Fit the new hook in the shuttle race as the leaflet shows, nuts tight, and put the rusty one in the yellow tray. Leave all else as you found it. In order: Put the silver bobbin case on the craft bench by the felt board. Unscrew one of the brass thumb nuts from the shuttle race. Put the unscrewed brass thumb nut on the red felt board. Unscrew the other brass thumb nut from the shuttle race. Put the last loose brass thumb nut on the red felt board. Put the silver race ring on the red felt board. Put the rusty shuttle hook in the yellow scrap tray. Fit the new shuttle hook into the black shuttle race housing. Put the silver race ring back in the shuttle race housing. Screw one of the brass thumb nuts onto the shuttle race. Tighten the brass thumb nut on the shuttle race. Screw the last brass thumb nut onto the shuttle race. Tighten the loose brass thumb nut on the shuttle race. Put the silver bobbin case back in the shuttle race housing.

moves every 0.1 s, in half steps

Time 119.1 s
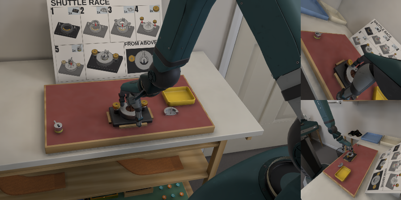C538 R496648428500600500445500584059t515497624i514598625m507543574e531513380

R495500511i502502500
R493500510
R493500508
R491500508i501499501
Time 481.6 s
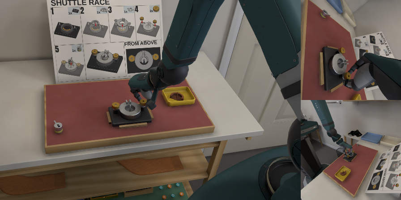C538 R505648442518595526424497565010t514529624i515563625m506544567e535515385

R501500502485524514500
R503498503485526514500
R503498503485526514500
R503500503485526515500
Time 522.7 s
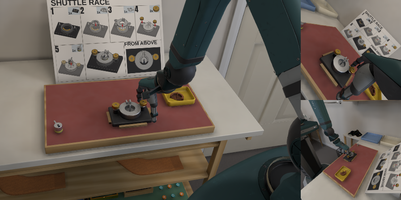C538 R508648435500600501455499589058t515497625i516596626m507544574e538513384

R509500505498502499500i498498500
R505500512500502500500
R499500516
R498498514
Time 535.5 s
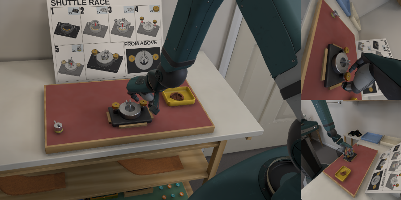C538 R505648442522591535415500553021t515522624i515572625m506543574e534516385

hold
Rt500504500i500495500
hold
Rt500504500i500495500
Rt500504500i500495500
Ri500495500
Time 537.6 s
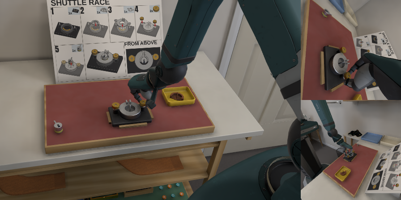C538 R505649443520595526422500563007t513531624i516561625m506544565e535516385

R501498502481530515500
R501498502483530516500t509539480i508463478m500501499
R501498502485530516500
R501498502487530517500
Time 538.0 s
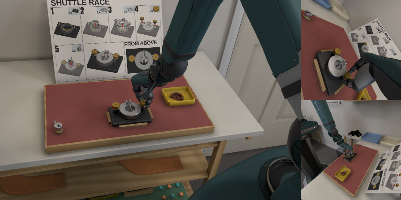C538 R505648443513599511436500577007t511531624i516561625m506544563e536516385

R501498502487530517500
R502498501489528518500
R502498501492524514500t512539480
R502500501495518511500
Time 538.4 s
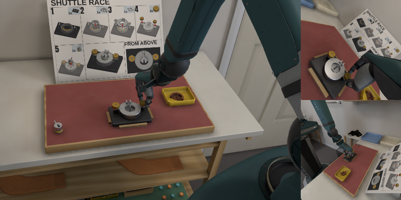C538 R506648443502600501454500589007t511531623i516561625m506545563e537515386

hold
hold
hold
Rt506524491i504478491
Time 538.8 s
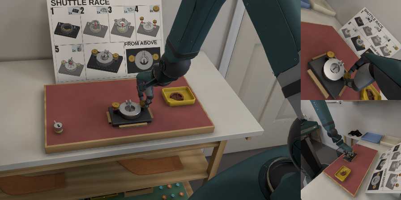C538 R506648443500600501456500590007t513531624i516561625m506545563e537516386

Rt500502499i500498499
Rt500498500i500502500
Rt500496500i499503500
Rt501491500i500509500m500500502
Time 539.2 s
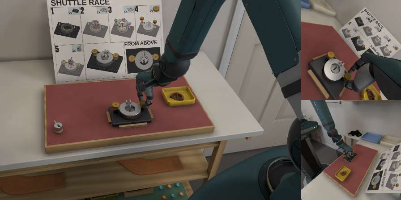C538 R506648443500600501456500590012t512528624i516564625m506545563e537516386

Rt502491500i499510500m500500504
Rt502494500i499506500m500498507
Rt502499500m500498508
R498498499501496496500m500499507
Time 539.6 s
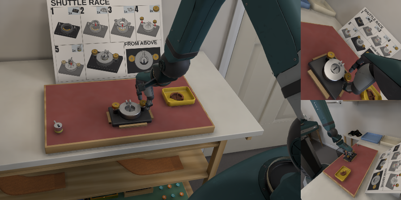C538 R505648443500600501456500590022t514520624i515572625m506543570e537516386

R498500499505484489500m500501504
R496500499511470482500m500501502
R497500497515460477500
R495500494520456475500t500501500
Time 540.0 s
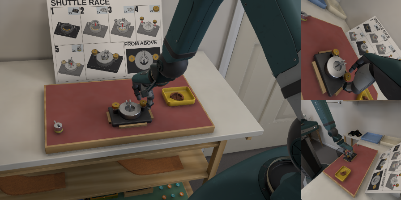C538 R505648443512599510437500578022t515521624i515572625m507543574e537515385

R496500493524454474500
R498502493526456476500
R500502494525464480500
R499502496519474485500
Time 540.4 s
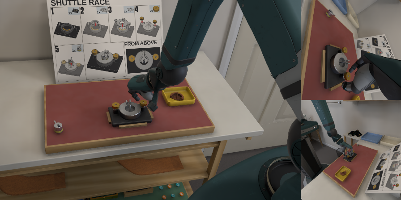C538 R505648442521593530419500559021t515522624i515572625m507543574e535516385

R499502498510486493500
hold
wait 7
Rt500503500i500496500
hold
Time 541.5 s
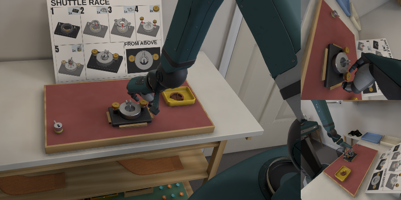C538 R505649442522591535416500554021t515522624i515572625m507543574e534516385

Ri500496500
Rt500503500i500496500
Ri500496500
Ri500496500
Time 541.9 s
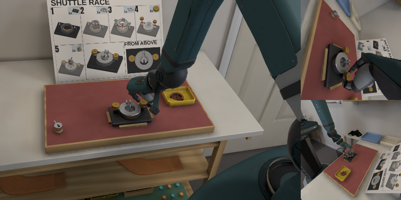C538 R505649442522591535416500554013t515526624i515565625m507543574e534516385

Rt500503500i500496500
Ri501496500
Ri501495500
Rt500502500i501496499
Rt502519494i503480492m500500498
Rt504534486i506467483m500500497
Rt505540480i508461477m500500497
Ri508463478m500500497
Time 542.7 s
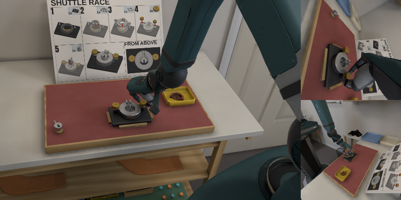C538 R505649443522591535416500554008t515530623i516561625m507544571e534516385

Rt505540480i508461478m500500497
R499498498i508462478m500500497
Rm500500497
R499498498498502501500
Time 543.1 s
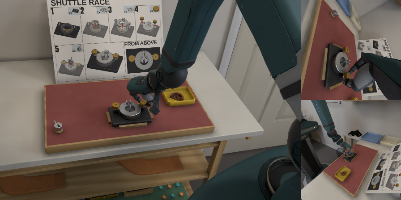C538 R505649443522591535416500554007t514530624i516561625m507544568e534516385

R500498500493508504500t507540480m500500497
R500498500487516509500
R499496502482524513500m500500497
R501496502481528515500
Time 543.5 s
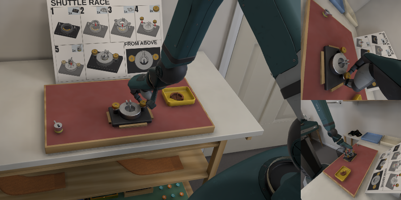C538 R505649443520594526422500562007t513530624i516560625m507544565e535516385

R501496502481530515500
R501498502482530518500t508540479m500501499
R501498502484532518500
R501498502486532519500
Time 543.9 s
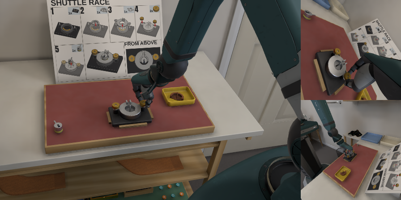C538 R506648443511599509439500579007t512530623i516560625m507545563e536516385

R501498502487530517500
R501498502489530518500
R501498502490530520500t512540479
R502498501491530518500
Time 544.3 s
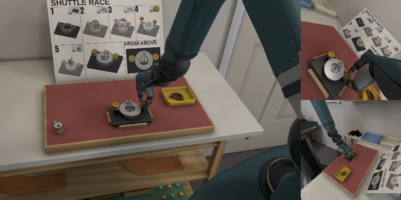C538 R506648443499600501457499590007t510530623i516560625m507545563e537516386

R502498501491524516500
R500500500495518511500
hold
R498498501499504502500
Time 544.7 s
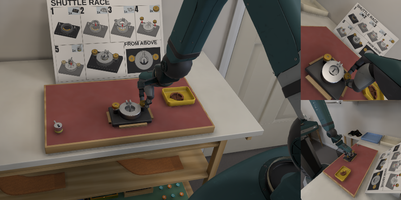C538 R506648443493600498466500594007t511531623i516561625m507545563e538516386

Rt514540479i508463479
hold
R498500499
R498500499499504502500
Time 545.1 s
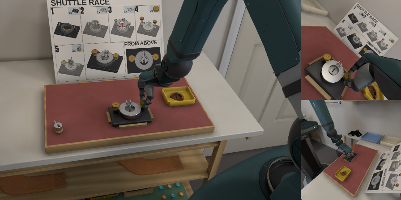C538 R506648443493600497466500594008t514530623i516561625m507545563e538516386

R498500499498512508500
R498500499496520513500
R498500499496526520500
R498500499496528522500
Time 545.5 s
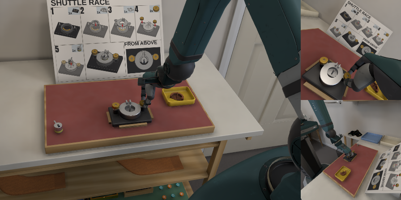C538 R506648443482598497480500598008t515530623i516561625m507545563e539516387

R498500499496526520500
R498500499497520516500
R496500501499512510500
R496500501
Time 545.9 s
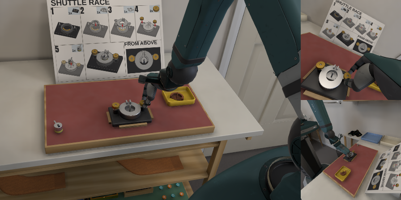C538 R507648443473596498492500600008t514531623i515561625m507545563e539516387

hold
hold
Rt507526490i504476490
Rt501505499i500496499
Rt500498500i499501500
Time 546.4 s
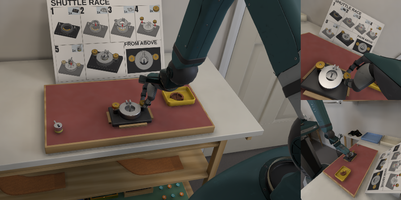C538 R507648443473596498492500600008t513530623i522562626m507545563e539516387

Rt501496500i494503499
Rt502492500i498507500m500500502
Rt502492500i498510499m500499506
Ri499507500
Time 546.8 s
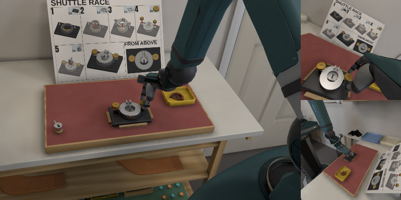C538 R506648443473596498492500600019t514523624i515569625m507544565e539516387

R500498500t501498501m499500506
R500498500501496496500t500501501m499500506
R498500499501484488500
R494500500504472478500m500500502
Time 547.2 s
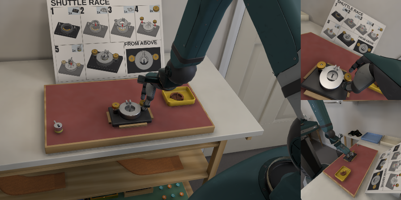C538 R506648443476597497488500599022t515521625i515572625m506544573e539516387

R494498500506460471500t500501500m500500502
R494498500509454467500m500500501
R494498498512450466500
R495500496515450469500
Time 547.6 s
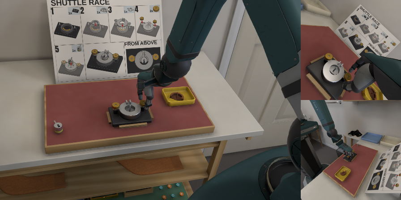C538 R506648443499600500458500591021t515522625i515572625m506543574e538515386

R495500496519450470500
R495502494521450471500
R495502494525450472500
R496502493526454474500
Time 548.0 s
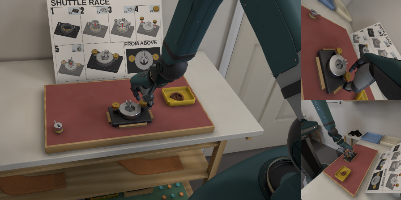C538 R505648443515598515432500573021t515522625i515572625m506543574e536516385

R498502493525462478500
R497502495519472485500
R499502498511484491500
hold
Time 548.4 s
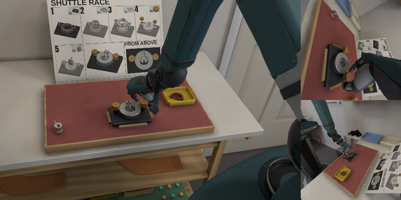C538 R505649442522591535416500554021t515522625i515572625m506543574e534516385

R500500500500500500500
hold
hold
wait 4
Rt500506500i500496500
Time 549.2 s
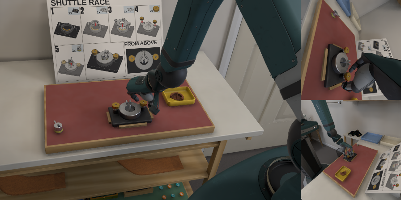C538 R505649442522591535416500554021t515522625i515572625m506543574e534516385

hold
Ri500496500
Rt500505500i500496500
Rt500505500i500496500
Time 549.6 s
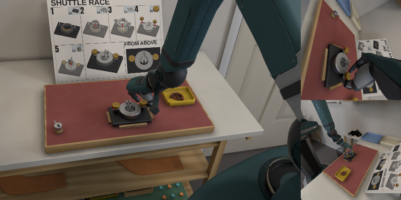C538 R505649442522591535416500554014t515527625i515569625m506543574e534516385

Rt500500499i500496500
Rt500499499i500496500
Ri500496500
Ri500495500
Rt500499500i500497500
Rt501510498i501491497m500500499
Rt502520495i503481493m500500497
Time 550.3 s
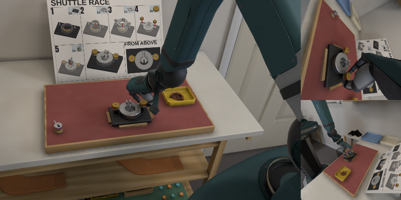C538 R505649442522591535416500554011t515527624i515562626m506543574e534516385

Rt502520494i503481492
Rt503522493i504479492m500500497
Rt503525491i505475489m500500497
Rt504530488i506471486m500500497
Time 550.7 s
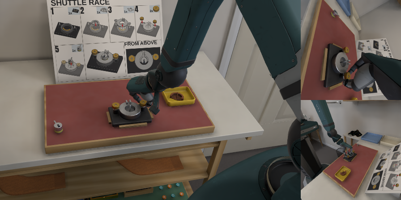C538 R505649443522591535416500554008t515529624i516561625m506544571e534516385

Rt504534485i506468483m500500497
R501498498498502501500t505539480i508463478m500500497
R501498498493508504500m500500497
R500498500489516509500i508462478m500500497
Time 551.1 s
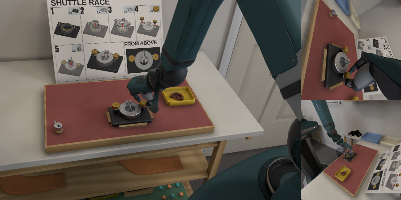C538 R506649443522592532418500557007t514531623i516561625m506544566e535516385

R499496502483524514500t506538481m500500497
R499496502481528515500
R499496502481530515500
R501496502483530516500t509538480i508463478m500501499
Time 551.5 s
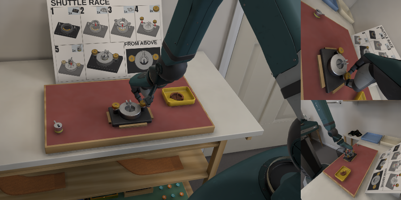C538 R505649443516597516430500572006t510531623i516560625m506544564e536516385

R501496502485530516500
R501496502487530517500
R503498503487532517500t513539480i508464479
R503498503488532519500
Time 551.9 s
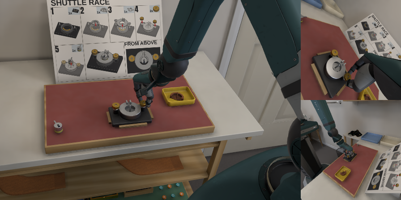C538 R505649443506600504447500585007t508531623i516560624m506545563e537516385

R503498503490532520500
R503498503491530518500
R501498502492524514500t516539480i508465480
R502498501495518511500
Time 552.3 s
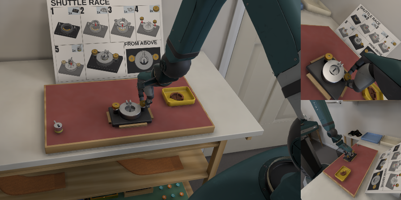C538 R506648443496600498462500593007t508531623i516560624m506545563e538516386

R500498500498510508500
hold
hold
R499498502498510506500t516539479i508465480
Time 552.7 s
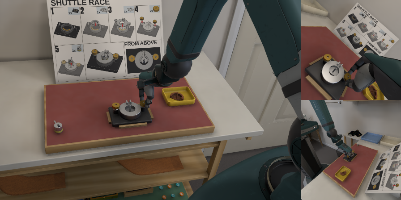C538 R506648443493600498466500594007t509531623i516560624m506545563e538516386

R500500500496518513500
R502500501497526518500
R502500501496528522500
R502500501496528520500t517539479
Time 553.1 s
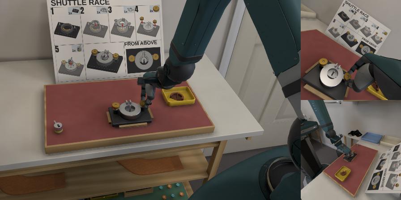C538 R506648443480598497484500599007t509531623i516560624m506545563e538516387

R500500500497524518500
R500500500499514512500
hold
hold
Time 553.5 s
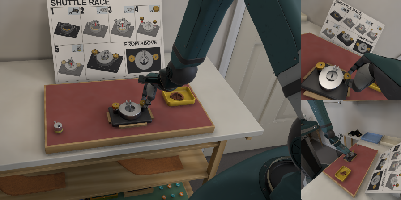C538 R506648443473596498492500600007t511531623i516560625m506545563e539516387

Rt514531488i506472487
Rt505511497i502490497
Rt500499500i500501500
Rt500497500i500503500
Rt501495500i500504500
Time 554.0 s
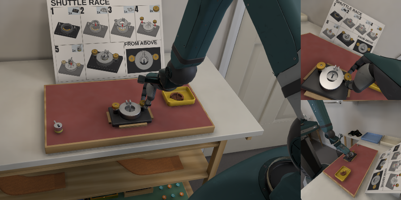C538 R506648443473596498492500600011t509528623i516564625m506545563e539516387

Rt504491501i500510500m500498503
Rt506492501m500497505
Rt504496501i499505500m500498508
R500500500501498498500m500500506
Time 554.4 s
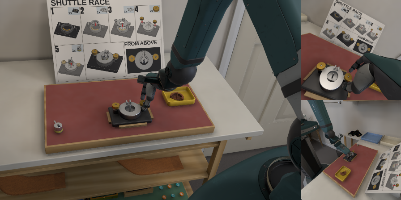C538 R506648443473596498492500600022t515521624i515572625m506542569e539516387

R498498499501488490500t501501500m500501506
R496498501503476482500m500500502
R494498500506464473500m500500502
R494500500509456467500m500501501
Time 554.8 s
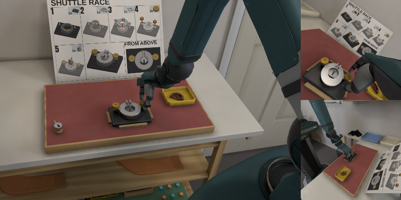C538 R506648443485599497477499597021t515521624i515572625m506542573e538516386

R494500498512452466500
R494498498513450468500m500501501
R493498496517450470500
R493500496521450471500
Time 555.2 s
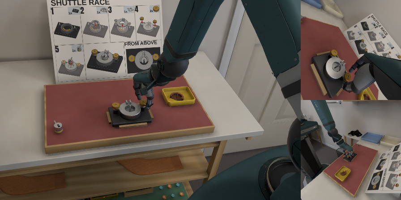C538 R505648443510599508441499581021t515521624i515572625m507543574e537515385

R495502494523450471500
R498502493525452472500
R498502493526458476500
R498502493524468482500
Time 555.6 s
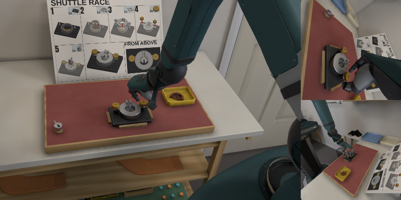C538 R505648442521594528420500560021t515521624i515572625m507543574e535516385

R499502496513482491500
R501502498505494497500
R500500500
hold
hold
